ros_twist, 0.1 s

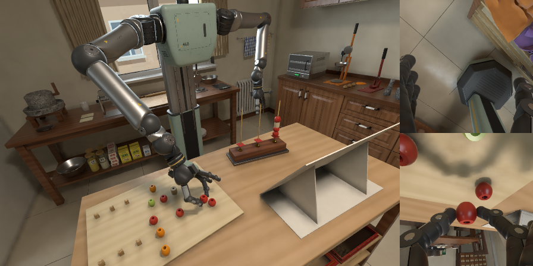R 621 -335 914, 50 23 -84, -43 90 0, 25, tips 0 -22 145, 23 91 138, 0 20 147, -23 91 138. L 207 440 885, 17 2 -99, 49 -87 7, 126, tips 0 76 145, 23 -74 147, 0 -74 147, -23 -74 147. Base. Camera 1011 -546 1431, -75 44 -50, 55 83 -9

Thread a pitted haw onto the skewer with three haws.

right_twist: {linear: {x: 0.018, y: 0.189, z: 0.150}, angular: {x: 0.00, y: 0.00, z: 0.00}}
right_gripper: {position: 0.010}
right_thumb: {thumb_x: 0.000, thumb_y: 0.000, thumb_z: 0.000}
right_index: {index_x: 0.000, index_y: 0.000, index_z: 0.000}
right_middle: {middle_x: 0.000, middle_y: 0.000, middle_z: 0.000}
right_ring: {ring_x: 0.000, ring_y: 0.000, ring_z: 0.000}
left_twist: {linear: {x: 0.000, y: 0.000, z: 0.000}, angular: {x: 0.00, y: 0.00, z: 0.00}}
left_gripper: {position: 0.126}
left_thumb: {thumb_x: 0.000, thumb_y: 0.000, thumb_z: 0.000}
left_index: {index_x: 0.000, index_y: 0.000, index_z: 0.000}
left_middle: {middle_x: 0.000, middle_y: 0.000, middle_z: 0.000}
left_ring: {ring_x: 0.000, ring_y: 0.000, ring_z: 0.000}
cmd_vel: {linear: {x: 0.000, y: 0.000}, angular: {z: 0.00}}
